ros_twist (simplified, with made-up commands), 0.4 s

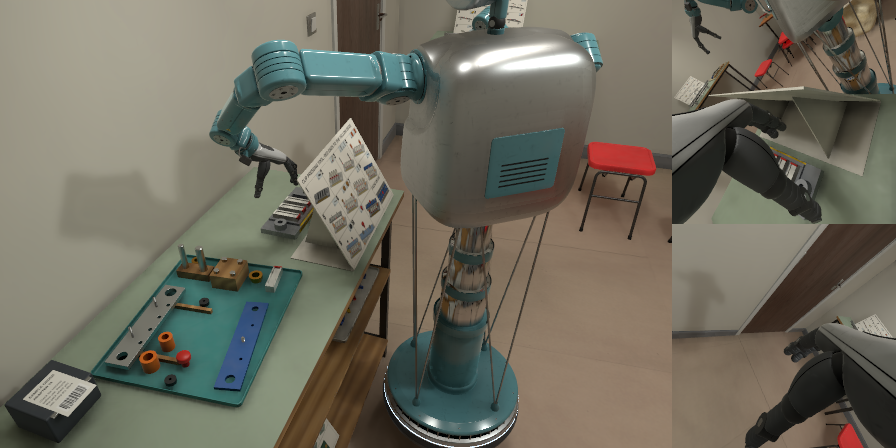R 515 -181 331, 0 0 -100, 100 0 0, 96, tips 15 -12 123, 21 106 124, 4 106 125. L 147 522 222, 2 0 -100, -36 93 -1, 96, tips 15 9 124, 24 -103 125, 7 -103 125. Base. Camera -1029 646 898, 80 -19 -57, -26 -97 -3

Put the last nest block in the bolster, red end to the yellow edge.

right_twist: {linear: {x: 0.000, y: 0.000, z: 0.000}, angular: {x: 0.00, y: 0.00, z: 0.00}}
right_gripper: {position: 0.096}
right_thumb: {thumb_x: 0.000, thumb_y: 0.000, thumb_z: 0.000}
right_index: {index_x: 0.000, index_y: 0.000, index_z: 0.000}
right_middle: {middle_x: 0.000, middle_y: 0.000, middle_z: 0.000}
left_twist: {linear: {x: -0.205, y: 0.069, z: -0.102}, angular: {x: 0.01, y: 0.04, z: 1.20}}
left_gripper: {position: 0.096}
left_thumb: {thumb_x: 0.000, thumb_y: 0.000, thumb_z: 0.000}
left_index: {index_x: 0.000, index_y: 0.000, index_z: 0.000}
left_middle: {middle_x: 0.000, middle_y: 0.000, middle_z: 0.000}
cmd_vel: {linear: {x: 0.000, y: 0.000}, angular: {z: 0.000}}
